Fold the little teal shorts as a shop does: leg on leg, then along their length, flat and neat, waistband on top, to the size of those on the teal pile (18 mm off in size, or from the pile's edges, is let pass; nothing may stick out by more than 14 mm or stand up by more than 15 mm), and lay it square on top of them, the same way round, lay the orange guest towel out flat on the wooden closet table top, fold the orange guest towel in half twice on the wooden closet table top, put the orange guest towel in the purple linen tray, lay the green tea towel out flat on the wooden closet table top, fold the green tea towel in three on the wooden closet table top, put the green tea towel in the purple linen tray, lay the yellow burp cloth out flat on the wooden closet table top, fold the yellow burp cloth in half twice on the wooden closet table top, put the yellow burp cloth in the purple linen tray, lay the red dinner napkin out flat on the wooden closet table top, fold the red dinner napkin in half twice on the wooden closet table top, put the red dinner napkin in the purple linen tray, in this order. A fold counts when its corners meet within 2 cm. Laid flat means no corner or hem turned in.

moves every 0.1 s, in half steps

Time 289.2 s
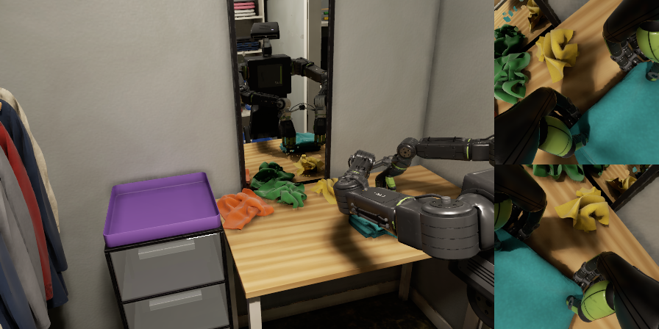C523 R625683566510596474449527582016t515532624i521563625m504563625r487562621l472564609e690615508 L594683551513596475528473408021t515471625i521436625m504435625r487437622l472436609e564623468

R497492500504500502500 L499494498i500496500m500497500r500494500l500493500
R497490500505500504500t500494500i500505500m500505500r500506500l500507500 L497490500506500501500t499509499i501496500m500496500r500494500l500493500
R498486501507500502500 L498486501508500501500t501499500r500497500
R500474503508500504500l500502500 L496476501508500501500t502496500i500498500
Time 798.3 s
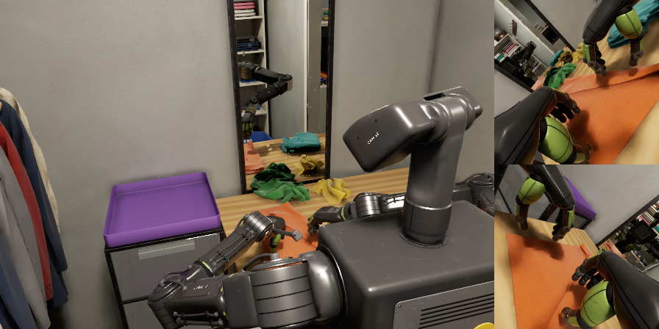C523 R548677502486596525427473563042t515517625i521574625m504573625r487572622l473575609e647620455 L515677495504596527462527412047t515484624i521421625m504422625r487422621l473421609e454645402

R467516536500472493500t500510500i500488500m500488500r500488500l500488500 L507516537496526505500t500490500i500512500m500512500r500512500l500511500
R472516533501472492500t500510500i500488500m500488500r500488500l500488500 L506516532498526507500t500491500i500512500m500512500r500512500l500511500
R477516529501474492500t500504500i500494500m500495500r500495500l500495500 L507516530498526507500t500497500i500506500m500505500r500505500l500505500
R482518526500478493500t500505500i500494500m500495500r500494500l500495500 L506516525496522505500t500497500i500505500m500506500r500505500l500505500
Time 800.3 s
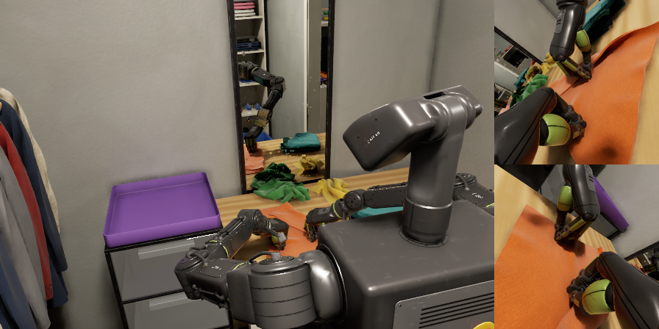C523 R549692521488597519407482533000t515545623i522549625m504549625r488547622l472549609e630621460 L517692511505598520432518429000t515453624i522450626m504452625r487453622l473451609e466640417

R541500505t502512495e522502496
R538498504498500497500
R536498506499500496500 L498504494
R522498503
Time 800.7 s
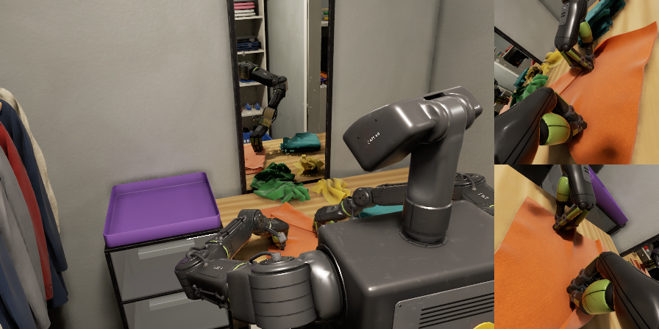C523 R556691522490598518407484533000t515545622i522549625m504549625r488547622l472549609e635621459 L518692511505598520432518429000t515450623i523451625m506453625r487453622l473451609e465640417

hold
hold
hold
R514498502499500498500
R529496506499500496500
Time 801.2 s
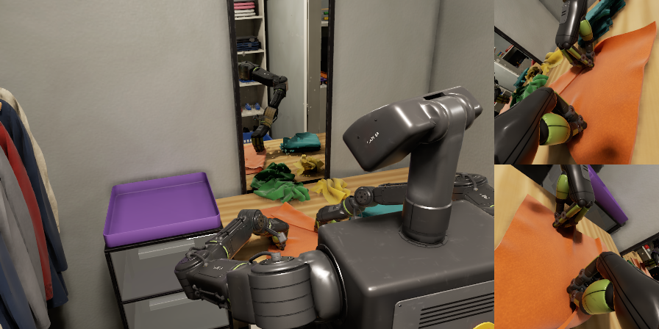C523 R558691523491598518407485534000t515545622i522549625m504549625r488547622l472549609e636621459 L518692511505598520432518429000t515450623i523451625m506453625r487453622l473451609e465640417

R535496507499500496500
R531494505499500496500
R529494506
R528494504498500497500
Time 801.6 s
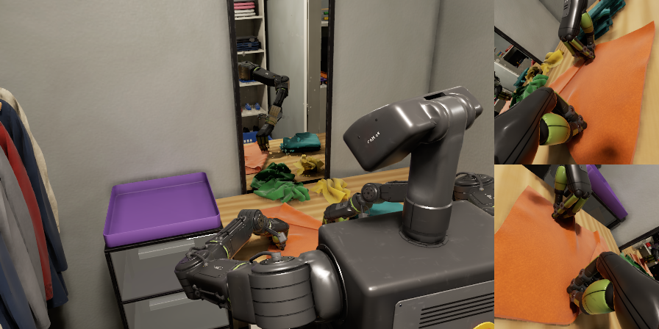C523 R565691525494598517407488534000t514545622i522549625m504549625r488547622l472549609e639621458 L518692511505598520432518429000t515450623i523451625m506453625r487453622l473451609e465640417

R525494504498500497500
R525492504499500496500
R525492504
R524494502500500497500
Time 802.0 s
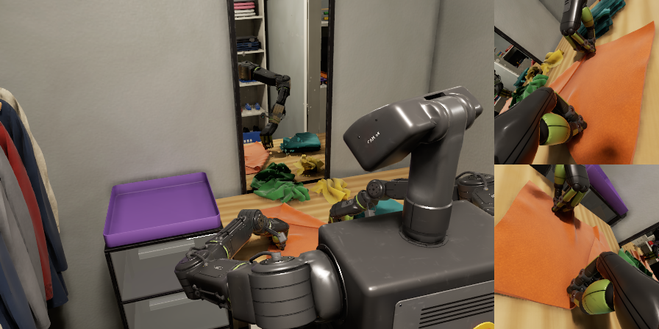C523 R571690526496599517406491534000t514545622i522549625m504549625r488547622l472549609e641620457 L518692511505598520432518429000t515450623i523451625m506453625r487453622l473451609e465640417

R521494502498500497500e503492500
R517492503
R512488499499502498500 L498502494500496500500
R508482497498506501500 L497498492500494497500
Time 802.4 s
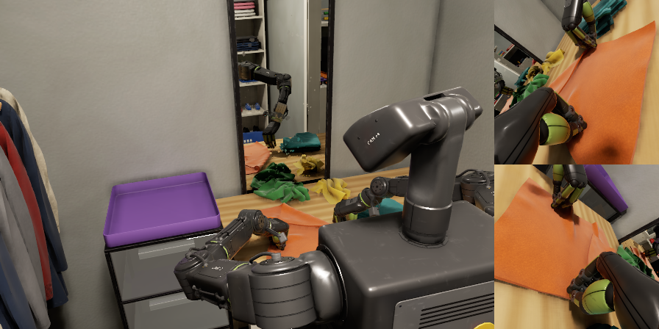C523 R574688526498599515407492535000t514545622i522549625m504549625r488547622l472549609e643619457 L518692511505598521433519428000t515450623i522451625m506453625r487453622l473451609e465640417

R504466492498508504500 L493486488502488496500
R502452486498510507500 L488470484502484496500
R500442480497512510500 L489458481502484493500
R501446477497512510500i498490496 L490458480502484493500t504471484
